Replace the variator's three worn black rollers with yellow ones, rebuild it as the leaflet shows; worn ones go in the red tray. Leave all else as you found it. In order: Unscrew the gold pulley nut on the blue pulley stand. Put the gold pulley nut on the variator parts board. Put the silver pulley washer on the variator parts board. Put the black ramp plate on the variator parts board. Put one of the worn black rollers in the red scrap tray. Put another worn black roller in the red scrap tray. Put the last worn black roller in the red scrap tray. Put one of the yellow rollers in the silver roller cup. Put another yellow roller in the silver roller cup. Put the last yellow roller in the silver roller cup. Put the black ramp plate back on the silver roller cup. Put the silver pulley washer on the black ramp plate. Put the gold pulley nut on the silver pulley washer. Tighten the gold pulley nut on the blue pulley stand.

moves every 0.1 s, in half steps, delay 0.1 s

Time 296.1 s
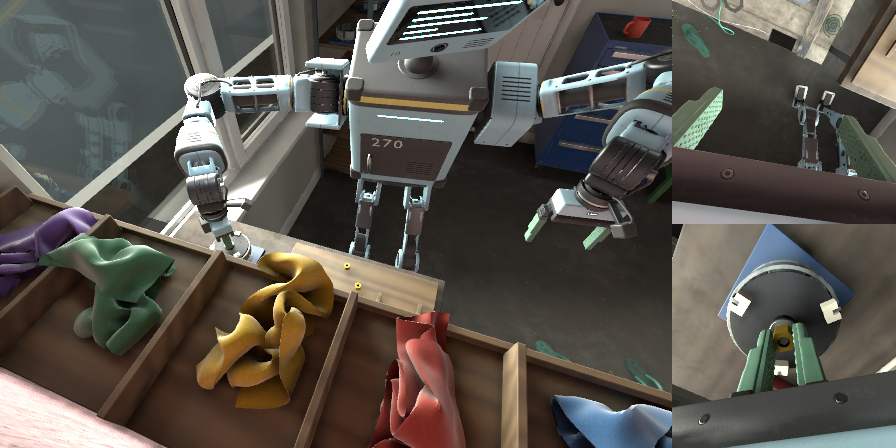C550 R418696393500600501557501418018e405621465 L616646356500600500402500517110e669582412

R501500498500386500500
R501500498501388498500e501496496
R501500498501424498500
R500500497500470500500
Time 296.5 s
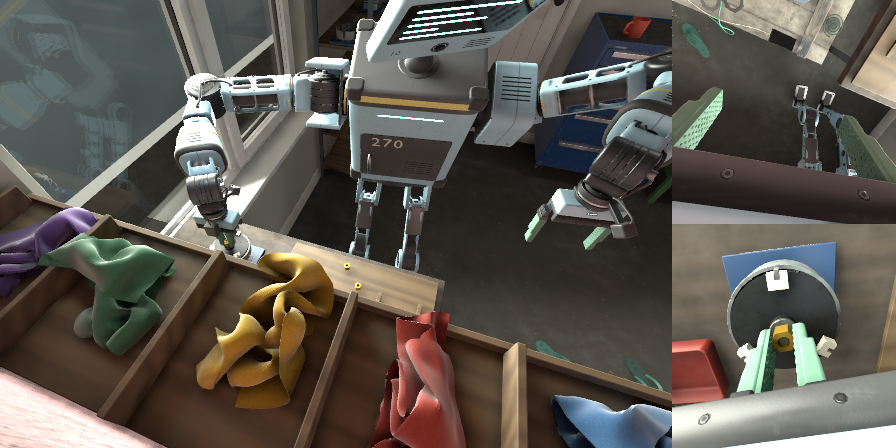C550 R418696393500600501599500488018e405621466 L617646356500600500402500517110e669582412

hold
hold
R501500498500534500514
R500500500500572500508
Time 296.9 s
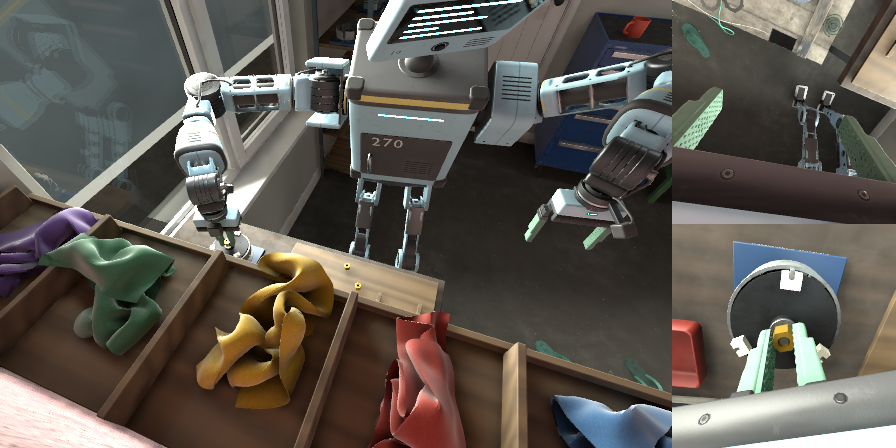C550 R418696393500600501600500502018e406621465 L617646356500600500402500517110e669582412

R500500500500596500500
R500500500500608500500e500496497
R500500500500612500500
R500500500499612502500
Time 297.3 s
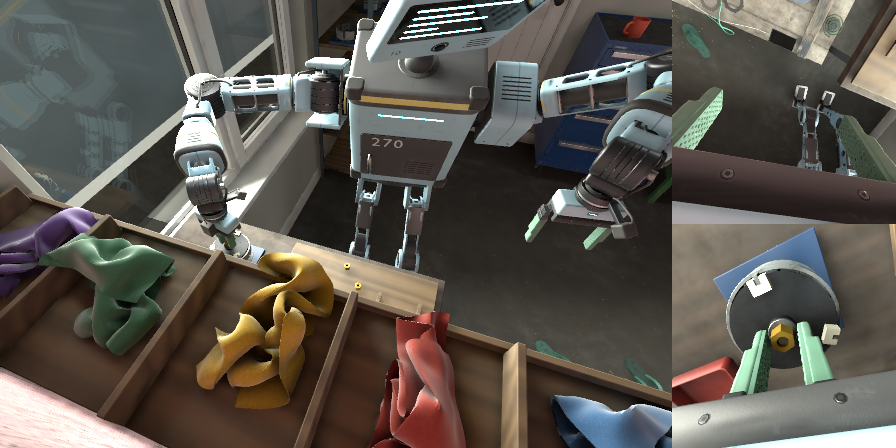C550 R418696393500600501580500440026e406621465 L617646356500600500402500517110e669582412

R500500500499612502500
R499502502500612500500e500496500
R500500500500614500500
R500498500500614500500
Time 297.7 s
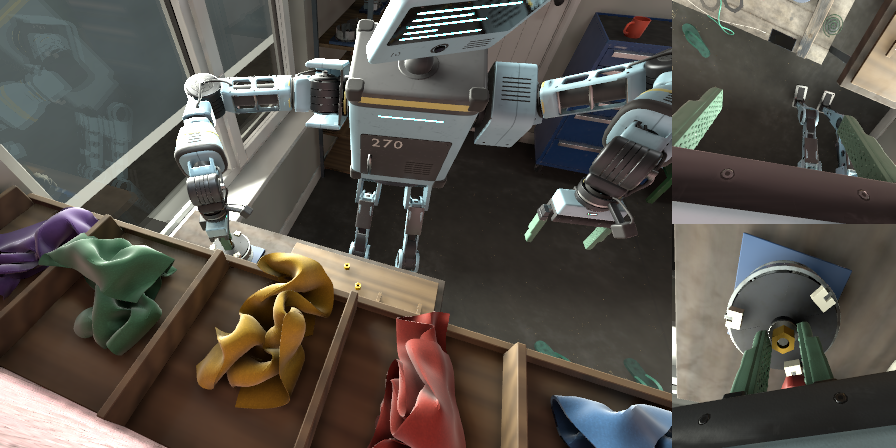C550 R418696393500600501508501400026e406621465 L617646356500600500402500517110e669582412

R500500500500614500500
R500500500499612502500
R500500500499612502500e500496500
R500500500500614500500
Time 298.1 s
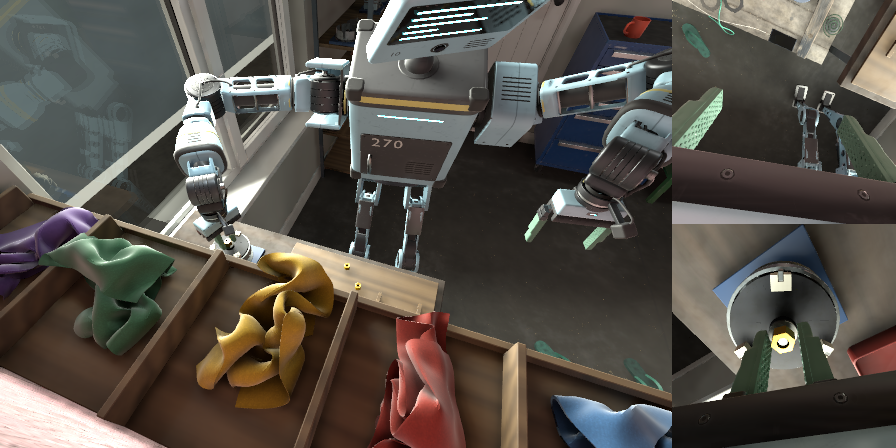C550 R418696393500600501430501428026e405621465 L617646356500600500402500517110e669582412

R500500500498614499500
R500502500500612500500
R500500500499612502500e500496500
R500500500499614502500
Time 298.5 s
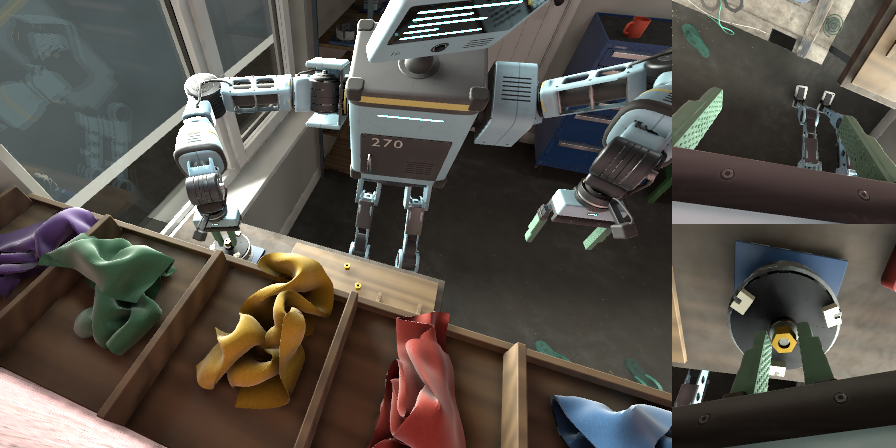C550 R418696393501600501400500505026e405621465 L617646356500600500402500517110e669582412

R500500500500614500500
R499500502500612500500
R500500500500612500500e500496500
R500500500500614500500
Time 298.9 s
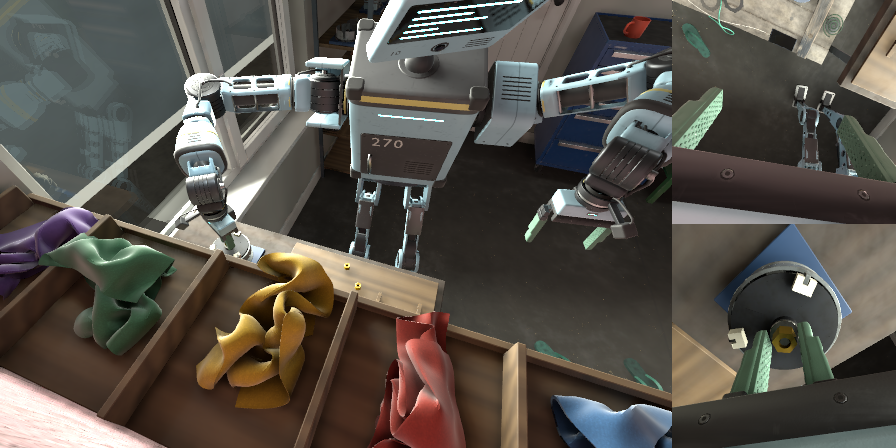C550 R418696393500600501438499579026e405621466 L617646356500600500402500517110e669582412

R500500500500614500500
R500500500500612500500
R500500500500608500500e500496497
R500500500500570500500
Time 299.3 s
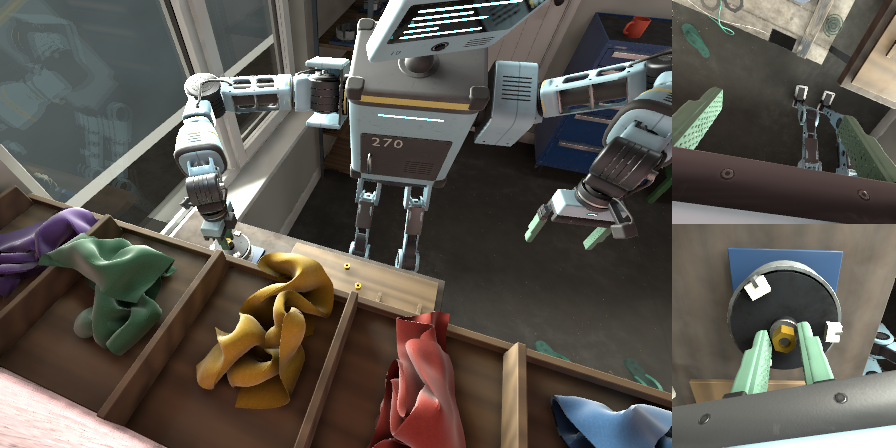C550 R418696393500600501519499598026e405621466 L617646356500600500402500517110e669582412

R500498500500526500500
R500498500
hold
hold
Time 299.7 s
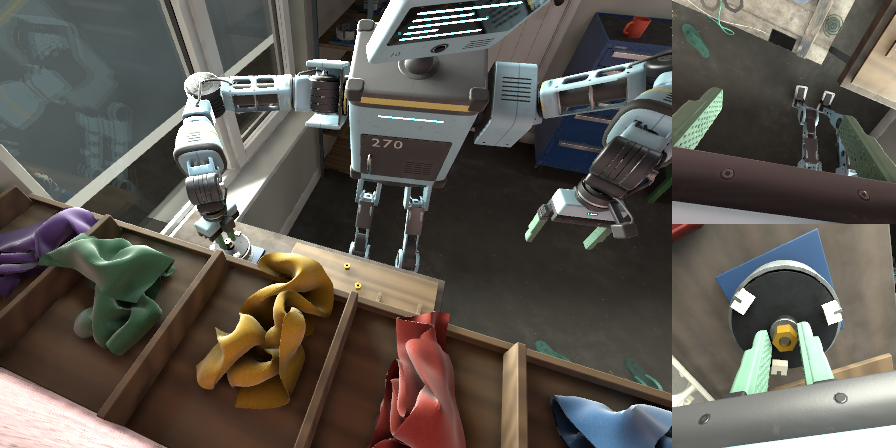C550 R418696393500600501549499587026e405621466 L617646356500600500402500517110e669583412

hold
R500500500500494500487
R500500500500486500500
R500500500500462500500
R501500498500438500500
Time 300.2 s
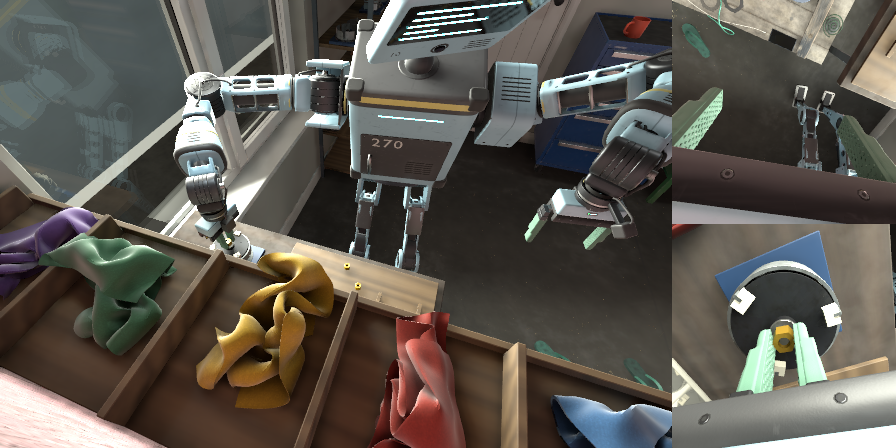C550 R418696393500600501544499590019e405621466 L617646356500600500402500517110e669583412

R501500498500414500500
R501500498500396500494e500496500
R501500498500388500500
R501500498500386500500
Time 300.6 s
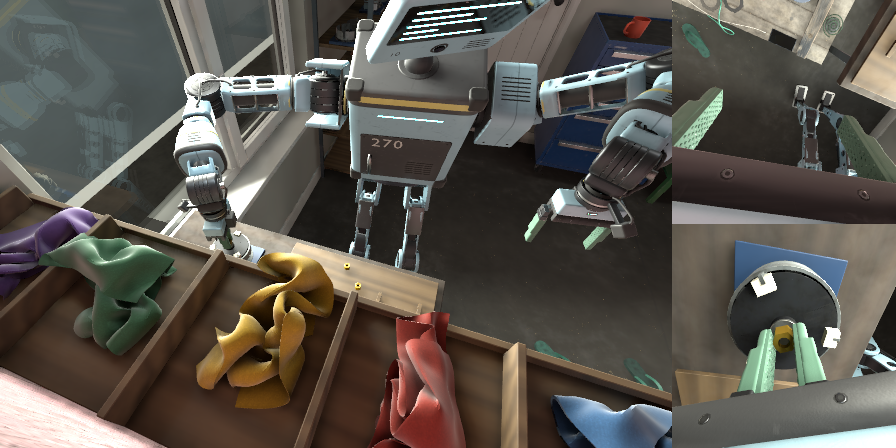C550 R418696393500600501484499599018e405621466 L616646356500600500402500517110e669582412

R500500500500386500500
R500500500500388500500e500496500
R500500500500388500500
R501500498500388500500
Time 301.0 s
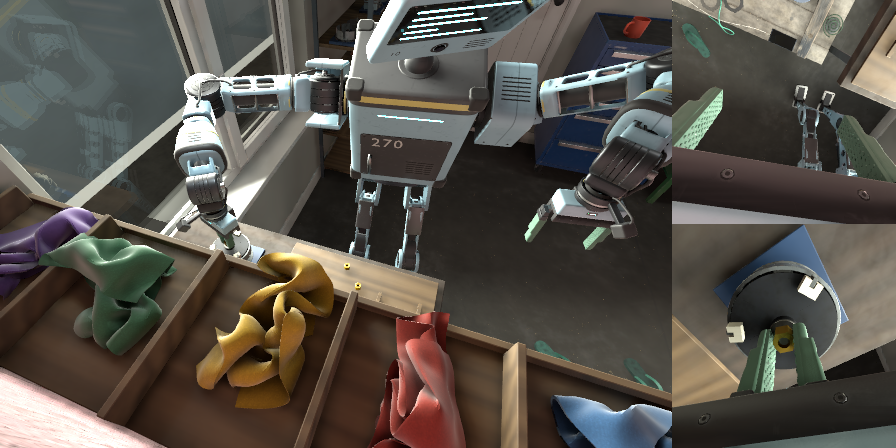C550 R418696393500600501415500553018e405621466 L617646356500600500402500517110e669582412

R500500500500388500500
R500500500500388500500
R500500500502386501500e501496496
R500500500502386501500
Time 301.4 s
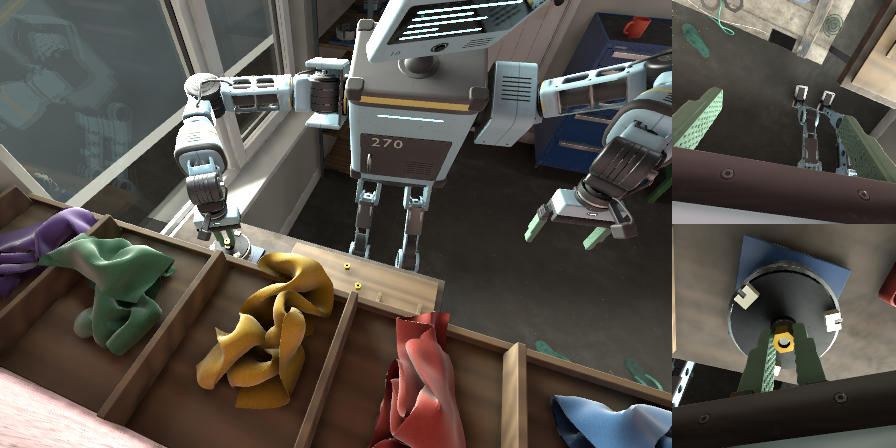C550 R418696393500600501404500472018e405621466 L617646356500600500402500517110e669582412

R498500499500388500500
R498500499500388500500
R498500499502388501500e501496493
R498500499502388501500
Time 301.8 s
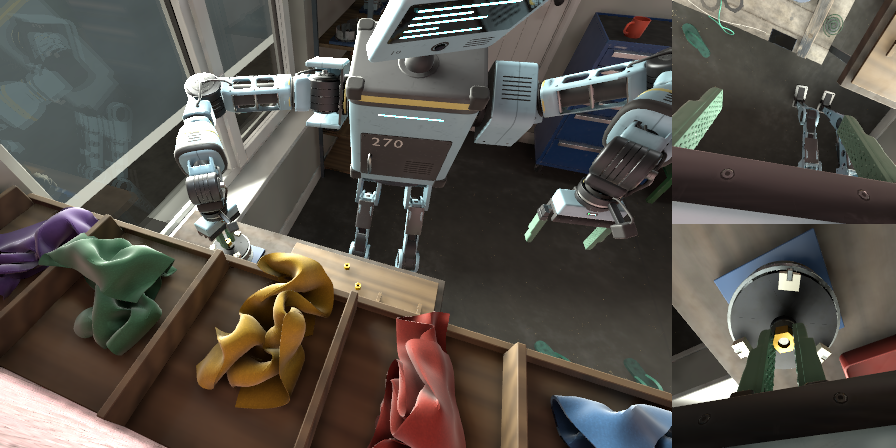C550 R418696393500600501458501409018e405621466 L617646356500600500402500517110e669582412

R498500499500386500500
R498500499500386500500
R498500499502388501500e501496496
R498500499500388500500
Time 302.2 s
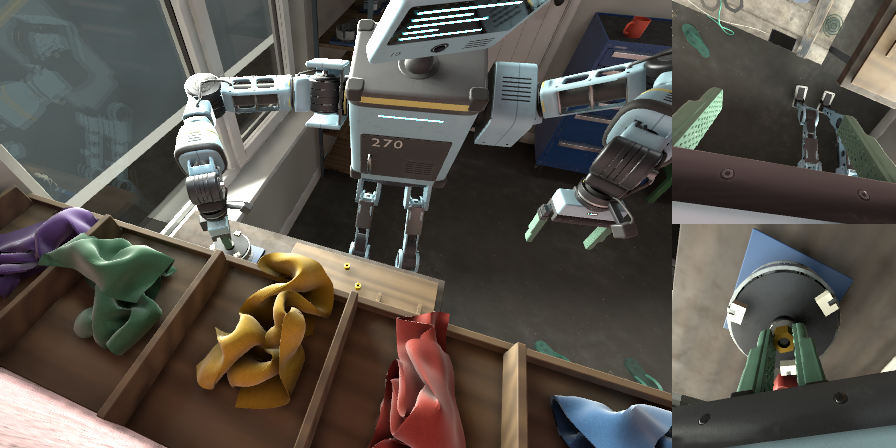C550 R418696393500600501541501409018e405621466 L617646356500600500402500517110e669582412

R500500497500388500500
R500500497502386501500
R500500497500392500500e500496497
R500500497500430500500
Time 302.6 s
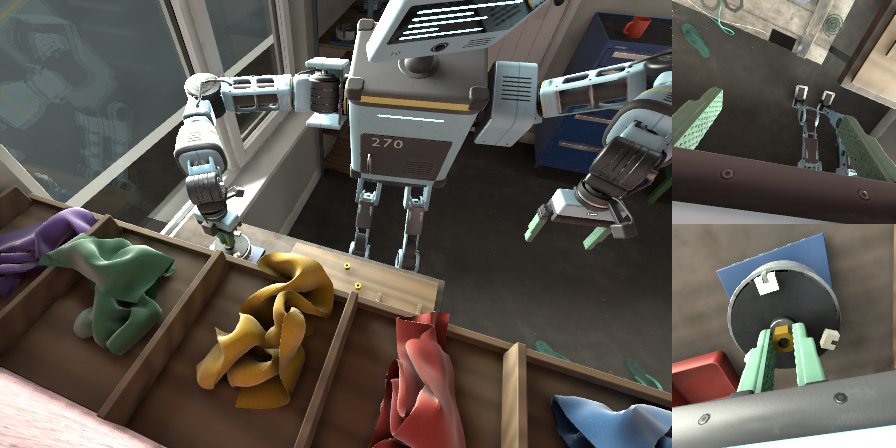C550 R418696393500600501595500470018e405621466 L617646356500600500402500517110e669582412

R500500497500474500500
hold
R500500497500500500500
R500500497500504500514
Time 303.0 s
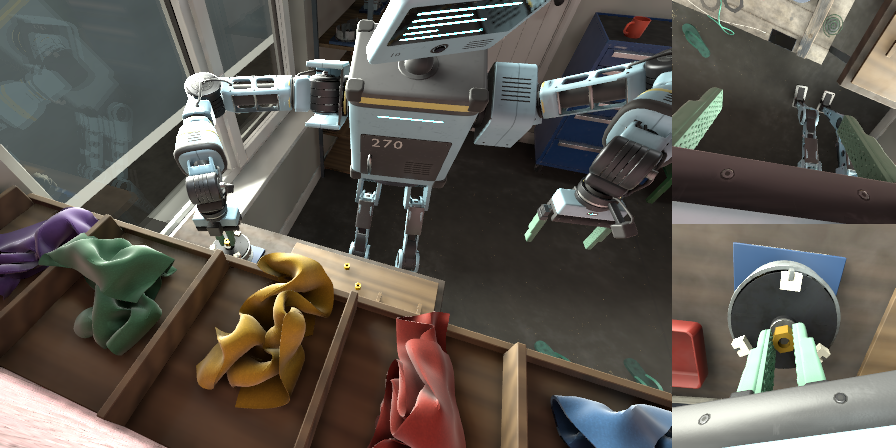C550 R418696393500600501600500501018e405621466 L617646356500600500402500517110e669583412

R500500500500532500508
R500500500500566500500
R500500500500590500500
R500500500500606500500
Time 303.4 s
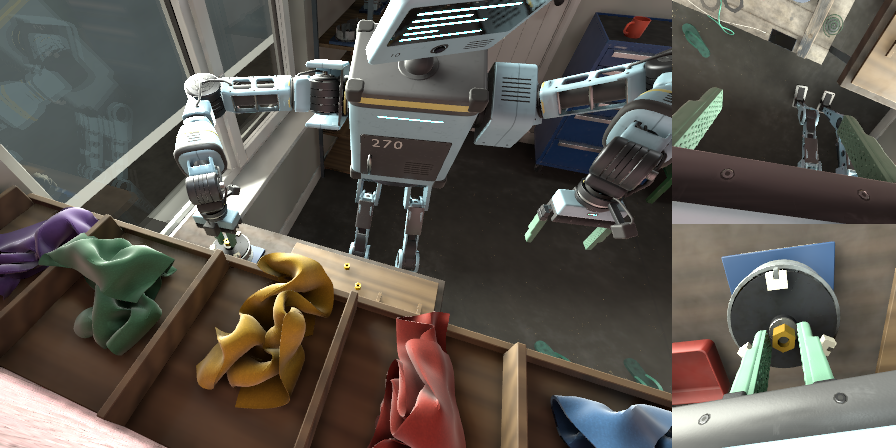C550 R418695393500600501595500469026e405621466 L617646356500600500402500517110e669583412

R500500500500612500500e501494496
R500500500500612500500
R500500500500612500500
R500502503500614500500
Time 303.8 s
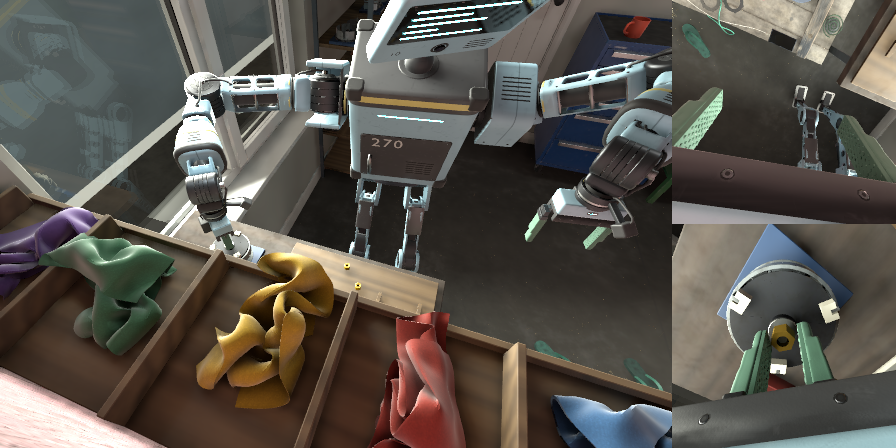C550 R418695393500600501541501409026e405621466 L617646356500600500402500517110e669582412

R500500500499614502500
R500500500499614502500e500496500
R500500500500612500500
R501498498500612500500
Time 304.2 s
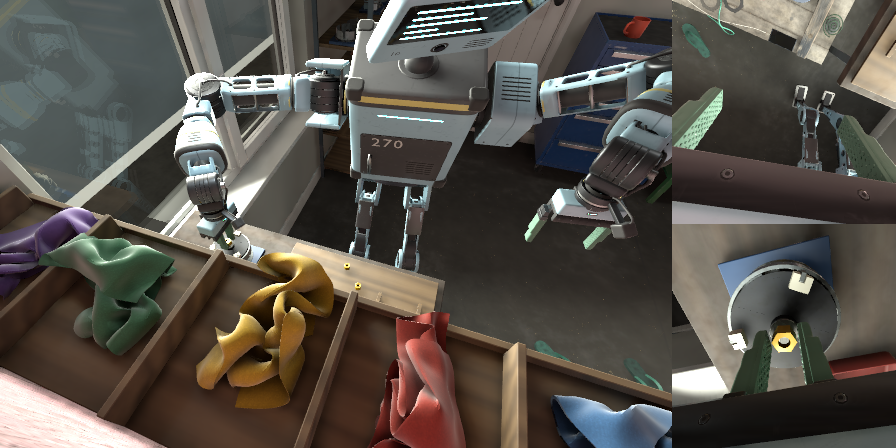C550 R418696393500600501457501410026e405621466 L617646356500600500402500517110e669582412

R500502500500614500500
R500500500499614502500e500496500
R499500502499612502500
R500500500498612499500
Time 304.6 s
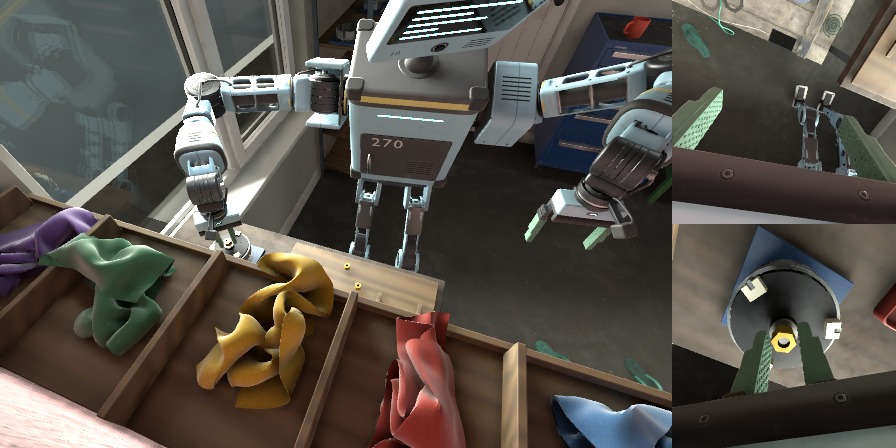C550 R418695393500600501404500473026e405621466 L617646356500600500402500517110e669582412

R500502500500614500500
R500500500500614500500e500496497
R500498500499612502500
R500498500500612500500
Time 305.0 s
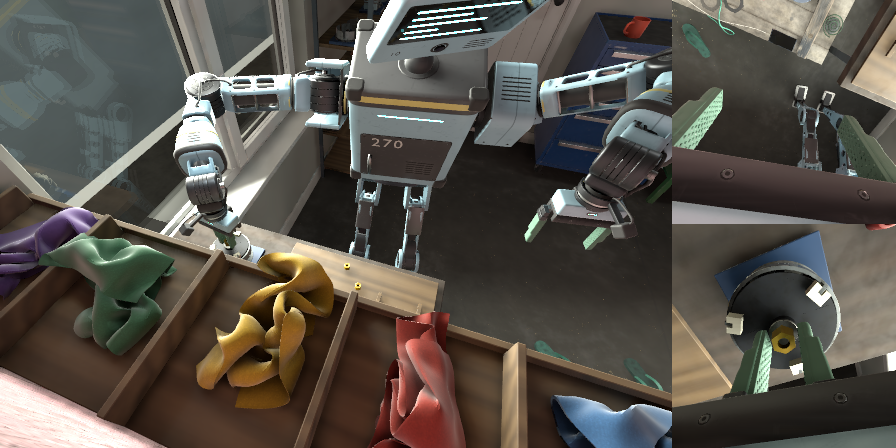C550 R418696393500600501416500554026e405621466 L617646356500600500402500517110e669582412

R500500500500614500500
R500502500500614500500e500496500
R500500500500612500500
R501498498500612500500
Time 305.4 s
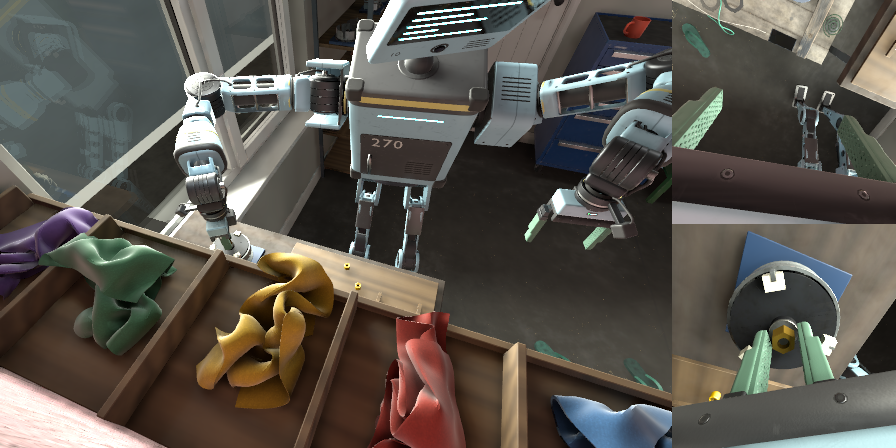C550 R418696393500600501486499599026e405621466 L616646356500600500402500517110e669582412

R500502500500610500500
R499502502500576500500
R500500500500530500500
hold
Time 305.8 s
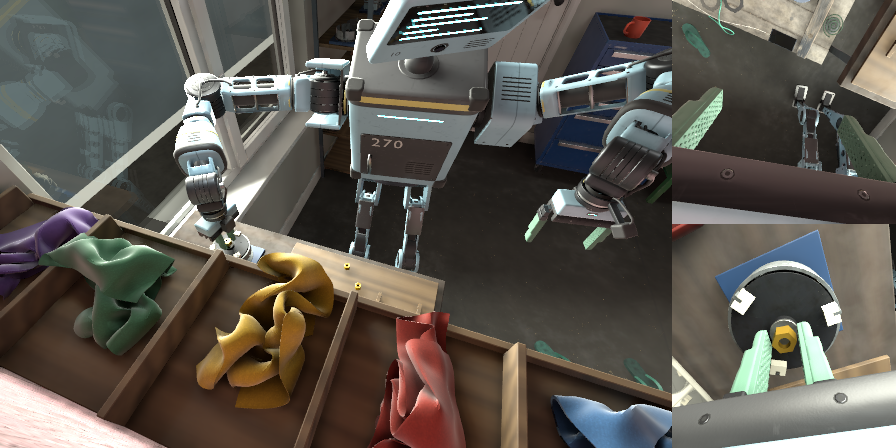C550 R418696393500600501549499587026e405621466 L617646356500600500402500517110e669582412

hold
R500500500500494500487
R500500500500486500500
R500500500500462500500e500494500
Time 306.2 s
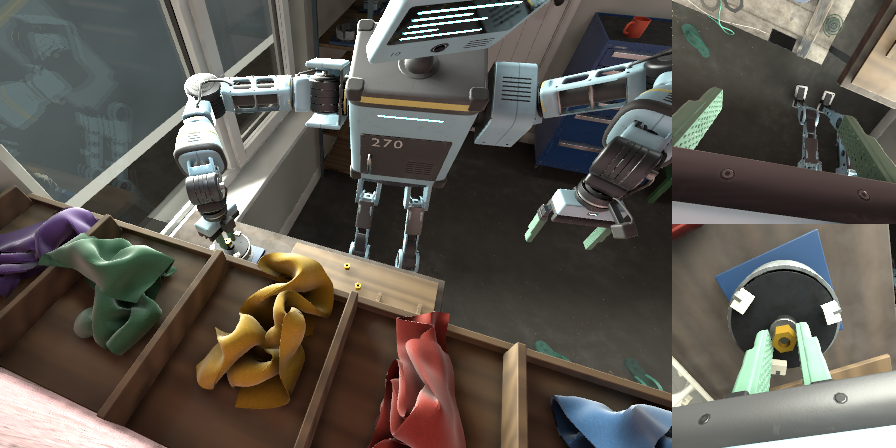C550 R418696393500600501546499589019e405621466 L617646356500600500402500517110e669582412

R500500500500436500500
R500500500500414500500
R500500500500396500494
R500500500500388500500e500496500
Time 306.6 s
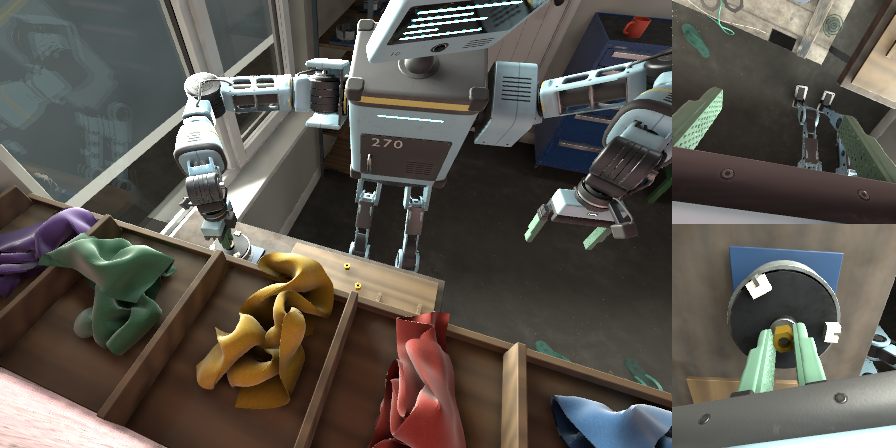C550 R418696393500600501495499600018e405621466 L617646356500600500402500517110e669582412

R500500500500388500500
R500500500500388500500
R500500500500386500500
R500500500500386500500
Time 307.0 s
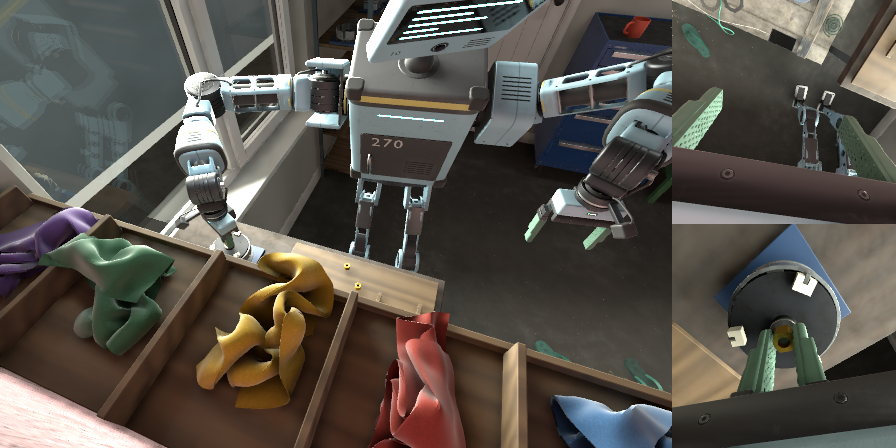C550 R418695393500600501422500563018e405621466 L617646356500600500402500517110e669582412

R500500500500386500500e500494500
R500500500500388500500
R500500500502388501500
R500500500502388501500
